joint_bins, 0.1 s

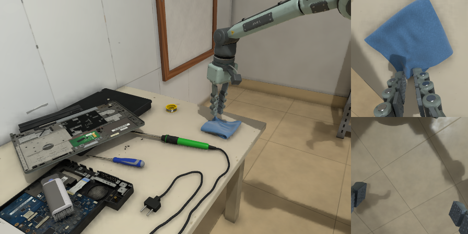R joints 100 5 -85 75 -82 98 -108, 548 90 189, 0 0 -100, 0 100 0, 116. L joints -59 127 11 51 139 -61 -2, 563 663 51, 6 7 -100, -39 92 4, 13. Torso joints 18. Camera -154 906 465, 85 -12 -50, -17 -98 -5

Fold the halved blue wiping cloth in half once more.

128 128 128 128 128 128 128 255 126 129 132 123 127 120 112 117 128
